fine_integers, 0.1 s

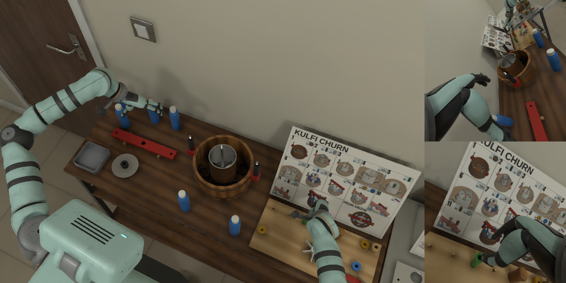R 545 -389 122, 6 27 -96, 97 -23 0, 21, tips 12 16 104, 13 62 106, 5 37 62. L 557 245 294, 0 0 -100, -48 88 0, 81, tips 13 26 94, 18 -105 94, 4 -105 95. Base. Camera 24 -319 1352, 44 25 -86, 43 -90 -4
54505,-38853,12154,-23094,-18338,-3202,2057,1231,1625,10449,1278,6233,10571,531,3651,6179,55664,24460,29376,-7748,30431,40,8060,1255,2648,9381,1793,-10529,9386,380,-10537,9477,0,0,0

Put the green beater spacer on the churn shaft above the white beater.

54489,-38872,9415,-23305,-18174,-3257,2034,1233,1632,10450,1276,6221,10569,530,3650,6117,55673,24457,29369,-7745,30434,35,8060,1234,2625,9411,1795,-10562,9339,383,-10539,9470,-5,-4,1
